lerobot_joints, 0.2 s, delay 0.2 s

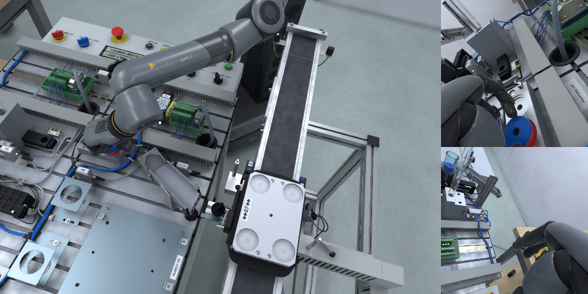R joints 95 45 -61 82 -110 87 -125, 606 3 1134, 0 0 -100, 100 0 0, 96, tips 17 -13 122, 29 106 124, 6 107 125, -18 107 121. L joints 48 47 -24 48 78 -63 -43, 708 422 831, 0 0 -100, -83 55 0, 19, tips 17 -22 108, 26 -70 108, 6 -44 65, -13 -42 58. Torso joints 613. Camera 711 878 1514, -31 -42 -85, -87 49 8
{"right_j1.pos": 95.4, "right_j2.pos": 45.4, "right_j3.pos": -60.5, "right_j4.pos": 82.3, "right_j5.pos": -110.5, "right_j6.pos": 87.5, "right_j7.pos": -124.5, "right_grip.pos": 100, "right_thumb_x.pos": 16.8, "right_thumb_y.pos": -12.7, "right_thumb_z.pos": 121.9, "right_index_x.pos": 29.1, "right_index_y.pos": 105.9, "right_index_z.pos": 123.5, "right_middle_x.pos": 5.6, "right_middle_y.pos": 107.0, "right_middle_z.pos": 124.6, "right_ring_x.pos": -18.0, "right_ring_y.pos": 106.8, "right_ring_z.pos": 121.1, "left_j1.pos": 47.6, "left_j2.pos": 46.9, "left_j3.pos": -23.6, "left_j4.pos": 48.4, "left_j5.pos": 78.4, "left_j6.pos": -63.2, "left_j7.pos": -42.6, "left_grip.pos": 20, "left_thumb_x.pos": 17.3, "left_thumb_y.pos": -21.7, "left_thumb_z.pos": 107.7, "left_index_x.pos": 26.1, "left_index_y.pos": -70.4, "left_index_z.pos": 108.4, "left_middle_x.pos": 5.6, "left_middle_y.pos": -44.1, "left_middle_z.pos": 65.1, "left_ring_x.pos": -13.5, "left_ring_y.pos": -42.0, "left_ring_z.pos": 57.8, "t1.pos": 612.9}

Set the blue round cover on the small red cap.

{"right_j1.pos": 95.4, "right_j2.pos": 45.4, "right_j3.pos": -60.5, "right_j4.pos": 82.3, "right_j5.pos": -110.5, "right_j6.pos": 87.5, "right_j7.pos": -124.5, "right_grip.pos": 100, "right_thumb_x.pos": 16.8, "right_thumb_y.pos": -12.7, "right_thumb_z.pos": 121.9, "right_index_x.pos": 29.1, "right_index_y.pos": 105.9, "right_index_z.pos": 123.5, "right_middle_x.pos": 5.6, "right_middle_y.pos": 107.0, "right_middle_z.pos": 124.6, "right_ring_x.pos": -18.0, "right_ring_y.pos": 106.8, "right_ring_z.pos": 121.1, "left_j1.pos": 47.5, "left_j2.pos": 46.9, "left_j3.pos": -23.6, "left_j4.pos": 48.4, "left_j5.pos": 78.3, "left_j6.pos": -63.1, "left_j7.pos": -42.5, "left_grip.pos": 25, "left_thumb_x.pos": 17.0, "left_thumb_y.pos": -18.5, "left_thumb_z.pos": 107.6, "left_index_x.pos": 26.1, "left_index_y.pos": -73.4, "left_index_z.pos": 108.3, "left_middle_x.pos": 5.6, "left_middle_y.pos": -44.1, "left_middle_z.pos": 65.0, "left_ring_x.pos": -13.3, "left_ring_y.pos": -42.0, "left_ring_z.pos": 57.8, "t1.pos": 612.9}
